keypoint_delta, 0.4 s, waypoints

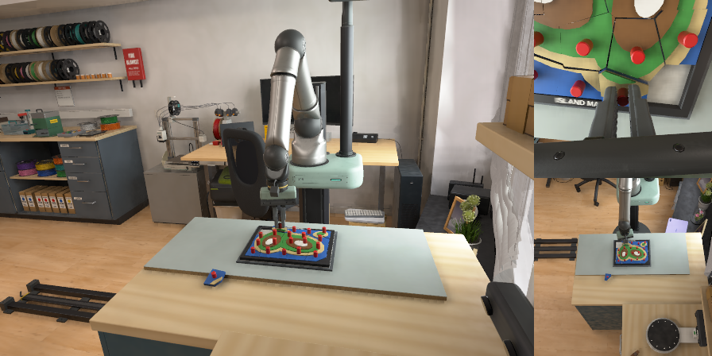R 11 490 1009, 0 100 0, -100 0 4, 11. Base. Camera 544, -2 31 95, 100 6 0

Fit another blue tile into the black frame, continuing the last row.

R500509499490499502511499501 B500500500
